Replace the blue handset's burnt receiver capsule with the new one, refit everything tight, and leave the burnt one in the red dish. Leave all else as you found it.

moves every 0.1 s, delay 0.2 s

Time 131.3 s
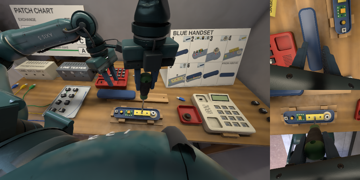C548 R508548297500600497599500513032e572478264 L477569324522597489457500410030e394530309 E521548

R501480504502498501500
R504479515511491502500
R508485527519485504500e517495487 L501499500500500500520
R510493534524480507500e527500488 L507495503498503497500
R511500538526477510500e537509491 L515488507497506493500
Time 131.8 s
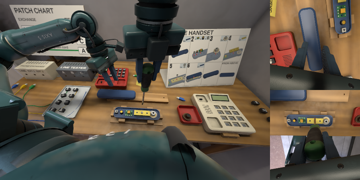C548 R509541301498600507598500522032e574477262 L477569324522597489457500410030e394530309 E521548

R510510538526477513500 L525481511494509490500
R508516536525477514500 L532475514492511487500
R507519531521480514500 L538470517490514484500
R505518524517483513500 L541468518488515483500
R503515517512488510500 L539470516488515485500
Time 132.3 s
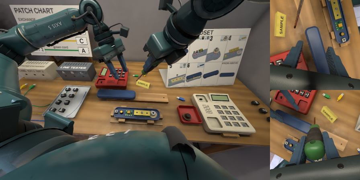C548 R514545322464581546579501561032e597488260 L490558330537589473441500419050e403529317 E521548

R502510510507492506500 L535477512489513487500
R501504504503496503500 L528490503492509491500
L523504495495505495500
R500500500 L518513490498502497500
L514517488e502503501
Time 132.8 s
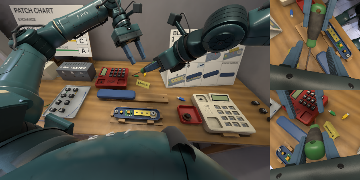C548 R515550327450571549570500571032e605497261 L508549334546573450426500433050e419531327 E521548

Re498496499 L510516489e499503500
L507511492500499500474
L503506496
hold
hold
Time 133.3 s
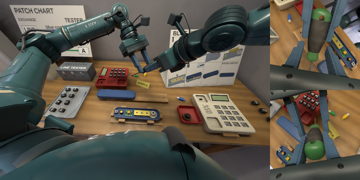C548 R515550327450571549570501571032e604496260 L513556329547573449426500432036e420533327 E521548

hold
hold
L499500500500501500494
hold
hold
L499500499
hold
hold
R501500501500501500519
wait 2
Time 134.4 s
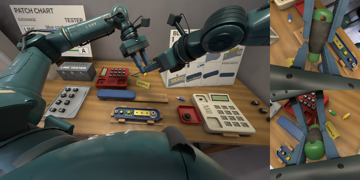C548 R515550327450571549570501571032e604496261 L513556329547572449426500432028e420533327 E521548

hold
hold
hold
R503496497
R507489492
R513482487
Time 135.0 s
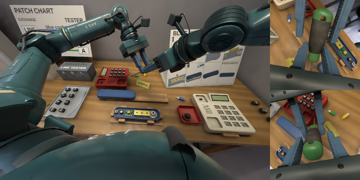C548 R515550327450571549571501571051e605496260 L513556329546572449426500433028e420533327 E521548

R516477484
R516478485 L500501506502497501500
R512483489 L500503517505494503500
R511490496 L500506532509489506500
R514496503 L500510547513484509500
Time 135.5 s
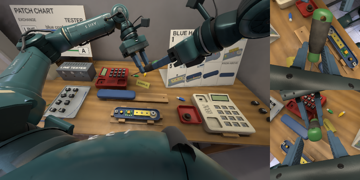C548 R523539320450571550571501571051e612496251 L512557332547575453429501430028e420532327 E521548

R522500510 L500512558516479511500
R532501514e513514492 L499513564517477514500
R540500518 L497513567516475516500
R546500521500501500500 L496513567515475517500e530483506
R549500523 L496515567514475518500e537484505
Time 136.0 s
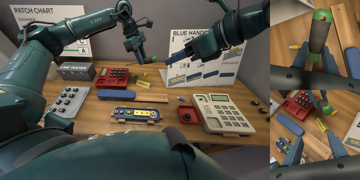C548 R536538325450571549571501571051e618502247 L512563362538592492457510410028e427526329 E521548

R550500523 L496517565513476518500
R545500521501501499500 L497526557510479516500
R537500517 L500537547507485511500
R526500513 L502544534504491507500
R517500508 L503544523
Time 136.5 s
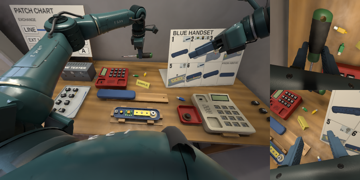C548 R560538336451571551572500570051e623511244 L510575393508598519489520403028e450524332 E521548

R509500504 L504537514
R504500502 L503528508501500500500
L502520505
L501515503
L501511502500500500514
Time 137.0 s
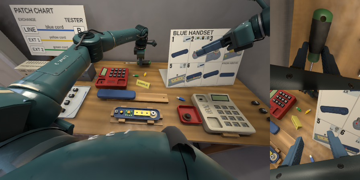C548 R565538339451571551572500570051e624512244 L512593401505598521492521403028e461534332 E521548

hold
hold
hold
hold
hold
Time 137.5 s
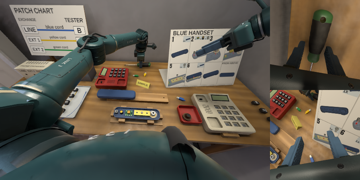C548 R565538339451571551572500570051e624512244 L512596401505598521492521403042e462536332 E521548

L499489497
L498477494
L497462490
L495454484500500500526
L493452473499500499500
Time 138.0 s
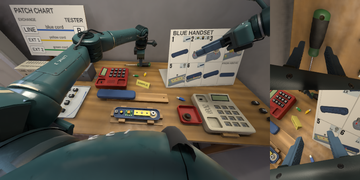C548 R565538339451571551572500570051e624512244 L511587399505598521492522403042e458530332 E521548

L491459461498500498500
L490476449497501497500
L490492440496501497500
L490502436496501496500e457496492
L491505435496500496500
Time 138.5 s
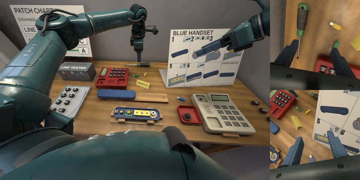C548 R565538339451571551572500570051e624512244 L507570377509598519492519402068e436521330 E521548

L490506435495500496500
L489506435495501496500
L485505436495501497500
L479505439494500499500e471501487
Re499496499 L465506450493499504500e470500485
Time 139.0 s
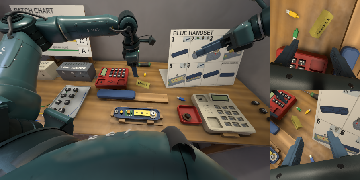C548 R565538339451571551572500570051e624512244 L501572343516598513492514401068e418521325 E521548

L452507462492499508500
L449510477492499511500
L455514488493499511500
R500500500 L472517495496500508500
L488517498
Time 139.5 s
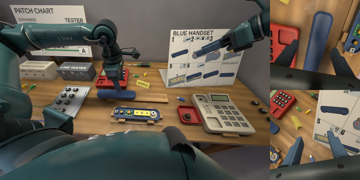C548 R565538339451571551572500570051e624512244 L479577326503600502493502400068e402524316 E521548

L498511500
L500504500
hold
hold
L500508500
L500516500
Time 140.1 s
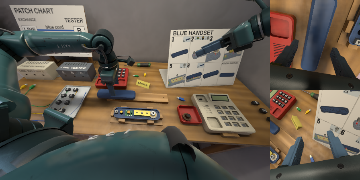C548 R565538338451571551572500570051e624511244 L476581325500600500493500400068e401526316 E521548

L500520500
L500520500
L500517500
L500513500
L500507500
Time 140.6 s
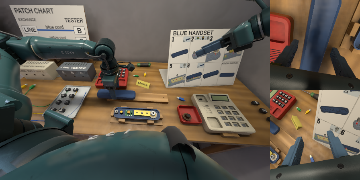C548 R565538338451571551572500570051e624511244 L476590325500600500493500400068e401529316 E521548

hold
hold
L500500500500500500479
hold
hold
hold
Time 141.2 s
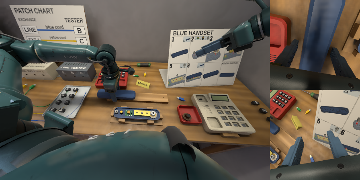C548 R565538338451571551572500570051e624511244 L476592325500600500493500400062e401530316 E521548

hold
hold
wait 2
L500488500e500492499
L502477497
L512473486
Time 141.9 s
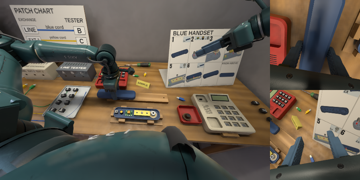C548 R565538338451571551572500570051e624511244 L476591325500600500493500400051e401529316 E521548

L525476474
L536485463
L542495456e549484524
L541500456e554484521
L536501462
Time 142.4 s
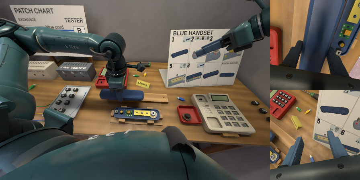C548 R565538338451571551572500570051e624511244 L489581310499600501493500400051e416521324 E521548

L527505472499500499500
L517509482
L508512491
L503513497
L501509499
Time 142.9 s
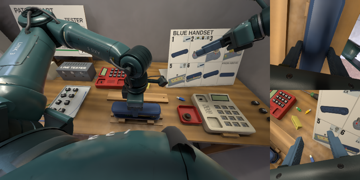C548 R565538338451571551572500570051e624511244 L501584297500600500493500400051e434519329 E521548

hold
hold
hold
L500500501
L500501501
L500503501
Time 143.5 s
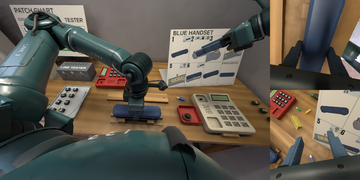C548 R565538338451571551572500570051e624511244 L502586297500600500493500400051e435520330 E521548

L500504501
L500504500
L500504500
L500504500
L500504500
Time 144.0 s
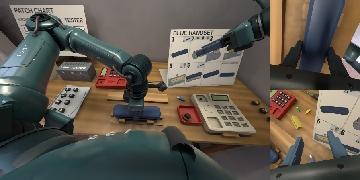C548 R565538338451571551572500570051e624511244 L502588297500600500493500400051e435521330 E521548

L500503500
L500503500
hold
hold
L500501500
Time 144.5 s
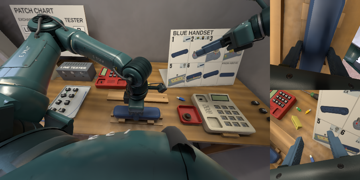C548 R565538338451571551572500570051e624511244 L502589297500600500493500400051e435522330 E521548

L500500500
L500499500
L500498500
hold
hold
hold
L500500500
L500501500500500500517
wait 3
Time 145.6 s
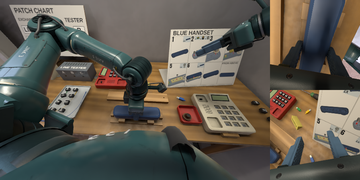C548 R565538338451571551572500570051e624511244 L502589297500600500493500400055e435522330 E521548

L500499500
L500492500
L499482500
L493471499
L487464497e482479491
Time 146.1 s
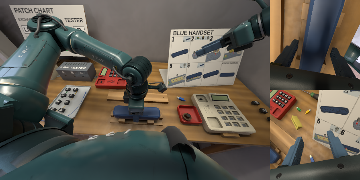C548 R565538338451571551572500570051e624511244 L502587297500600500493500400068e435520330 E521548

L477462495
L469464493
L469469493
L474475494
L482483496
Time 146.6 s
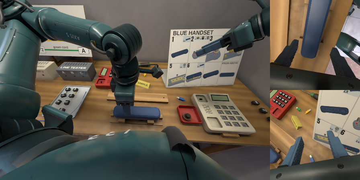C548 R565538338451571551572500570051e624511244 L491568295500600500493500400068e420512323 E521548

L488490498
L494495499
hold
hold
hold
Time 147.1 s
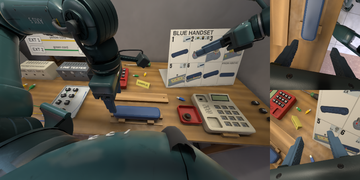C548 R565538338451571551572500570051e624511244 L484562294500600500493500400068e414511320 E521548

hold
hold
hold
hold
hold
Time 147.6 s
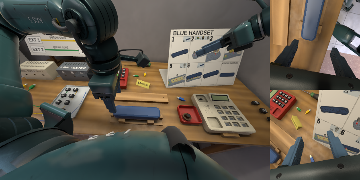C548 R565538338451571551572500570051e624511244 L484562294500600500493500400068e414511320 E521548

hold
hold
hold
hold
hold
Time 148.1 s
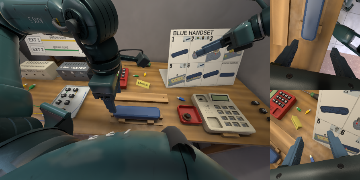C548 R565538338451571551572500570051e624511244 L484562294500600500493500400068e414511320 E521548

done
